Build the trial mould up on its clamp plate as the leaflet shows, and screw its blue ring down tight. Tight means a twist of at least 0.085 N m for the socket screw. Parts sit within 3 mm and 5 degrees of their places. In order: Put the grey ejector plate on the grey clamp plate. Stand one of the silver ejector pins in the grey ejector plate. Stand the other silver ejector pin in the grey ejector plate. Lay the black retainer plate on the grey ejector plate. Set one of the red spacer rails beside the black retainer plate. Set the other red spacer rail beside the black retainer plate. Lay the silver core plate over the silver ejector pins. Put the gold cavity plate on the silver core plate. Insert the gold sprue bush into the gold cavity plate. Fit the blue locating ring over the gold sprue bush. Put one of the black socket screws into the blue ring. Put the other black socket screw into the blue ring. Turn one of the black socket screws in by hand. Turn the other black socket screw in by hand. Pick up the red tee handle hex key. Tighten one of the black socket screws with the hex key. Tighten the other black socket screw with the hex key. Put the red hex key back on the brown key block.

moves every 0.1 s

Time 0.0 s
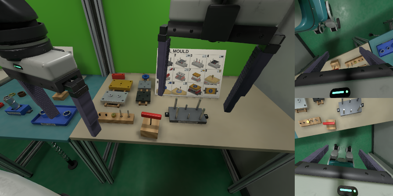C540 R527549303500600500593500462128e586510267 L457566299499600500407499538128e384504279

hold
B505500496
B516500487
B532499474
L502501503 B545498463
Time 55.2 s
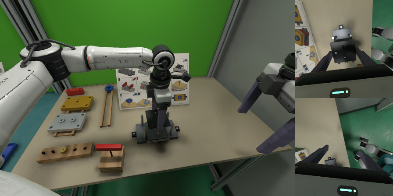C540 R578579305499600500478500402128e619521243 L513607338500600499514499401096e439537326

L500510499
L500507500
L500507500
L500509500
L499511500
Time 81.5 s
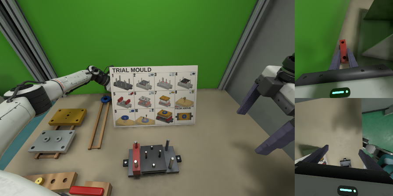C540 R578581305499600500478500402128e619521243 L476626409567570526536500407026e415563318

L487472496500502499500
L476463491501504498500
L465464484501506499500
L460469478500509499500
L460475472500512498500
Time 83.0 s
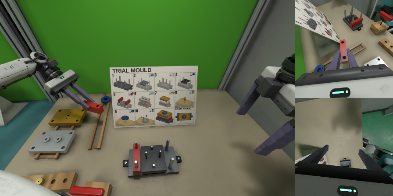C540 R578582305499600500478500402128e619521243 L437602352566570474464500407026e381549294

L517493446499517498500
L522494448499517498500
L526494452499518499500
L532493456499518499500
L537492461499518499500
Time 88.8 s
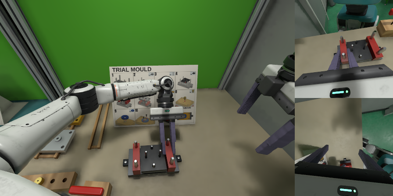C540 R578580305499600500478500402128e619521243 L523620306504569428400500494026e452565323

L500498500499500500500
hold
L500498500499500500514
L500500500500500500506
hold
hold
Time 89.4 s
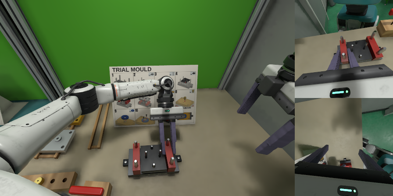C540 R578580305500600500478500402128e619521243 L523620306504569428400500494034e452565323

hold
L500497500500500500500
L500490500
L499475500
L498458501
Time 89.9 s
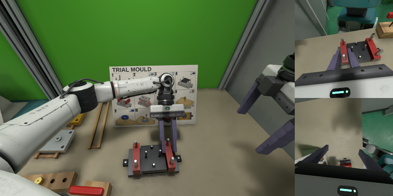C540 R578580305499600500478500402128e619521243 L523615306504569428400500494032e451563324

L496450501501499500505
L492449500502497500509
L481457501503493501500
L467468504505488501518
L456482506507485501500
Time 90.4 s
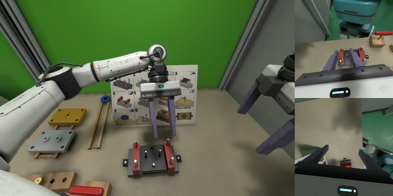C540 R578580305499600500478500402128e619521243 L515591307511574433401500483050e436552326

L451495507508482502508e431489486
L449503507509481503500e431490478
L448508508509481504508e436493472
L447511509508481505500e442494467
L446511510507481506509
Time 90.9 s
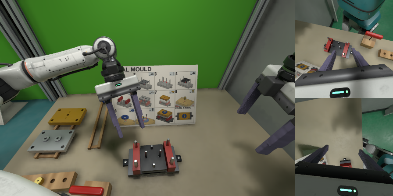C540 R578580305499600500478500402128e619521243 L487592311527585454414500450066e400547312

L446509510507482506500
L446509509507482507508
L446510509507482508500
L447511509507481508509
L446510509506481509500
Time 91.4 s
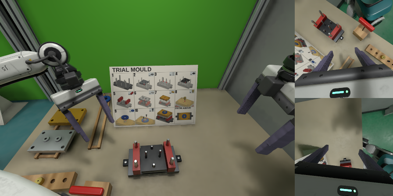C540 R578581305499600500478500402128e619521243 L458598317529593477437500422092e377544288

L444509508505482509508
L443509507505482509500
L443510508504481510509e486496461
L443510508503481510500
L444509507503481510507
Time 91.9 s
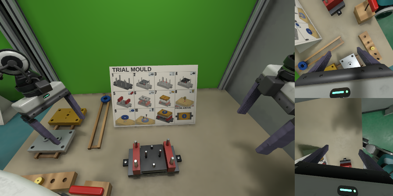C540 R578580305499600500478500402128e619521243 L426603322518598494469500405109e368540265

L446511505502482511500
L447515504501483510504
L456519504501485508500e499498487
L468521504501489507500
L480519504500494505500
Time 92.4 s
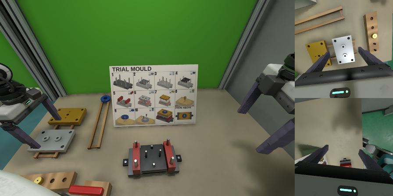C540 R578580305499600500478500402128e619521243 L401612324503600499498499400120e367537256

L489516502500497502500
L496512501
L499507500
L500504500
hold
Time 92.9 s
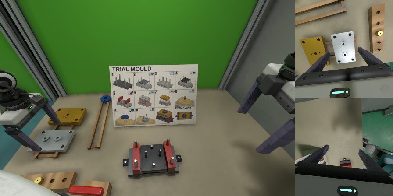C540 R578580305499600500478500402128e619521243 L398617325501600499500499400120e367537256

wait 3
L501500500
L501500501
hold
hold
L500501500
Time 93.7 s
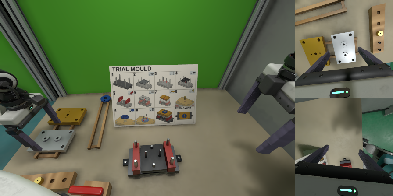C540 R578580305499600500478500402128e619521243 L398617325501600499500499400120e367537257

L500506499
L500513499
L501518499
L501519498
L500516499
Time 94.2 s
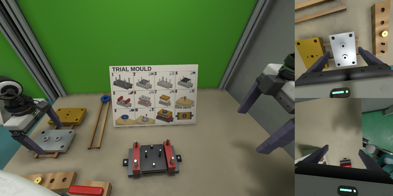C540 R578580305499600500478500402128e619521243 L398625324501600499501499400120e367537258

L500512500
L500508500
L500505500
hold
hold
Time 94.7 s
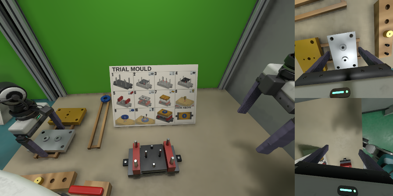C540 R578580305499600500478500402128e619521243 L398629324501600499500499400120e368537259

L500500500500500501460
L500500500500499501460
L500500500500500500460
L500500500500500500460
L500500500500500500490
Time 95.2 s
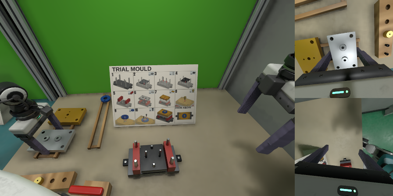C540 R578580305499600500478500402128e619521243 L398629324500600499501499400100e368537260

L500500500500500499490
L500500500500500500490
hold
hold
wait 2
L500492499
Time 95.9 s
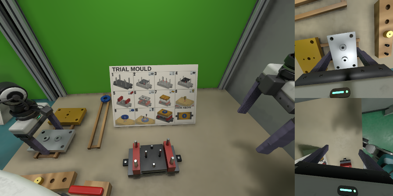C540 R578580305499600500478500402128e619521243 L398629324500600499501499400100e368537259

L501483499
L504472500e499502493
L509464499
L522465497
L536472493
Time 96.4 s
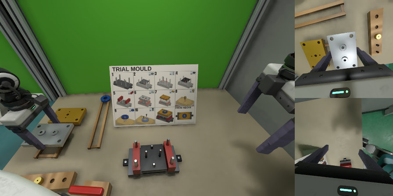C540 R578580305500600500478500402128e619520243 L403615323500600499501499400100e368537257

L546479492500499500500
L549484492
L551489491
L552493490500500499500
L553494489500499499500
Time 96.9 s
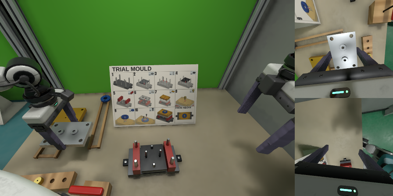C540 R578580305500600500478500402128e619520243 L430608318500600499502499400100e370540272

L552493490
L552492490e523509548
Re500497500 L553492490e529507549
L553493490500499499500e536506550
L552493490e542506548
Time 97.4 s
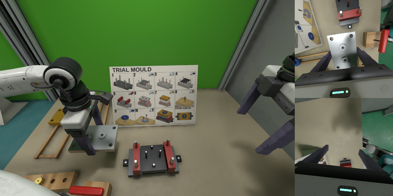C540 R578581305500600500478500402128e619520243 L458606313500600499504499400100e385546299

L552492491e547505545
L551493491500499499500e551503540
L551494490e553502534
Re501499500 L552494490e556500530
L551495491500500499500e555498523
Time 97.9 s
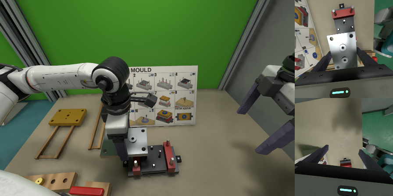C540 R578581305500600500478500402128e619521243 L486604308500600499505499400100e414549320

Re500503500 L547496493500499500500e551499517
L539496495e543498511
L529500495e532501506
L520502497e520501503
L513505497500500499500e510502502
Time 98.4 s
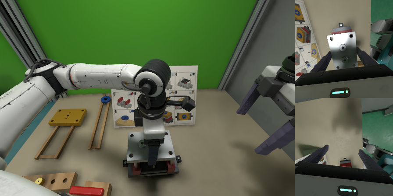C540 R578581305500600500478500402128e619521243 L505604305500600499506499400100e435549326

L507504499
L503502500
hold
L500499499
hold
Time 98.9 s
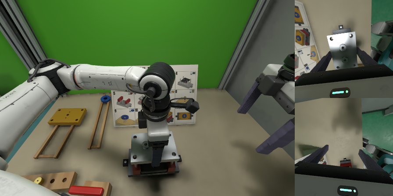C540 R578580305499600500478500402128e619521243 L507605305501600499507499400100e436549326

hold
L500502500
L500506500
L500508500
L501506500
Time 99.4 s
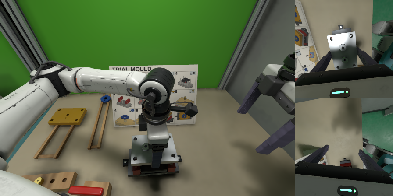C540 R578580305499600500478500402128e619521243 L508609305501600499507499400100e436550326

L501507500
L501508500
L501510500
L501510499
L501510499
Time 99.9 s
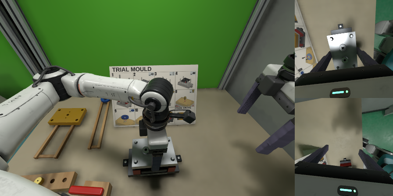C540 R578580305500600500478500402128e619521243 L508615305500600499507499400100e436554325

L501509500
L501506500500500500500
L501503500
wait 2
L500498500
hold
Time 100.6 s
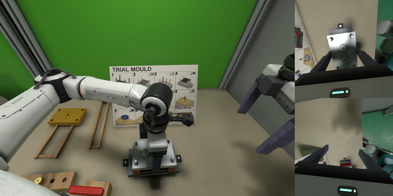C540 R578580305499600500478500402128e619521243 L508618305500600499507499400100e436555325

hold
hold
L500500500500500500514
hold
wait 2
L500498500
